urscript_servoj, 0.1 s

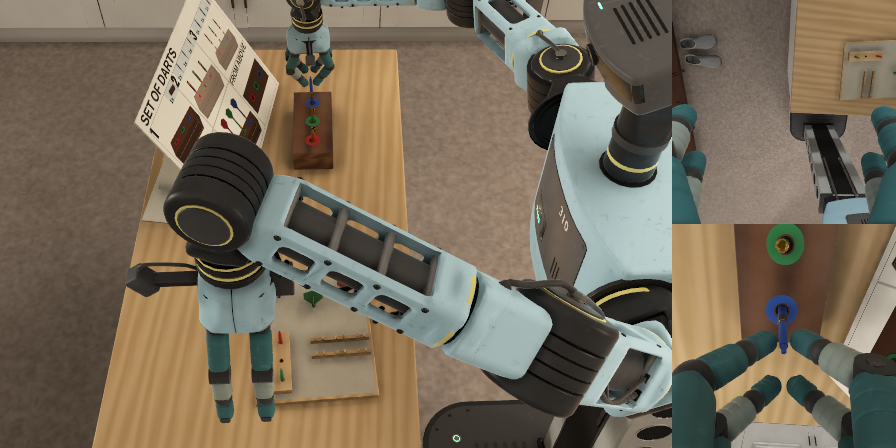R joints 79 76 -88 62 -93 80 164, 451 -613 114, 0 -8 -100, 100 6 -1, 8, tips 18 -12 131, 19 12 131, -19 10 130, -19 -10 131. L joints 144 23 -129 47 -47 115 -74, 502 267 525, 0 0 -100, 0 -100 0, 112, tips 19 66 131, 19 -66 131, -19 -66 131, -19 66 131. Torso joints 730. Base. Camera 423 666 1194, -1 -63 -78, -100 3 -1
servoj([1.3818, 1.3219, -1.5407, 1.0872, -1.6254, 1.3929, 2.8574]) # right
rq_move(237) # right
set_thumb([0.018, -0.012, 0.131]) # right
set_index([0.019, 0.012, 0.131]) # right
set_middle([-0.019, 0.010, 0.130]) # right
set_ring([-0.019, -0.010, 0.131]) # right
servoj([2.5156, 0.4030, -2.2447, 0.8120, -0.8121, 2.0121, -1.2882]) # left
rq_move(0) # left
set_thumb([0.019, 0.066, 0.131]) # left
set_index([0.019, -0.066, 0.131]) # left
set_middle([-0.019, -0.066, 0.131]) # left
set_ring([-0.019, 0.066, 0.131]) # left
set_torso([0.730])
set_base([0.000, 0.000, 0.0000])

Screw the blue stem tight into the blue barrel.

servoj([1.3821, 1.3232, -1.5405, 1.0901, -1.6263, 1.3926, 2.8568]) # right
rq_move(232) # right
set_index([0.019, 0.013, 0.131]) # right
set_middle([-0.019, 0.013, 0.130]) # right
set_ring([-0.019, -0.013, 0.131]) # right
servoj([2.5165, 0.4043, -2.2448, 0.8137, -0.8122, 2.0118, -1.2880]) # left
set_base([0.000, 0.000, 0.0002])
